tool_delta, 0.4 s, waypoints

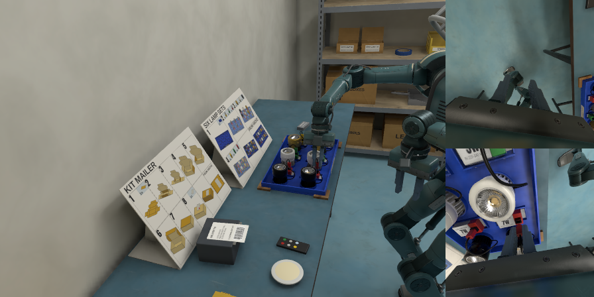R 296 736 1195, -11 96 -27, 92 0 -38, 12. L 457 626 826, 0 100 0, -61 0 80, 39. Base. Camera 1605, -5 47 88, 100 10 0

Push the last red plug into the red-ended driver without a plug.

R503499507500499500489 L500500500 B500500500
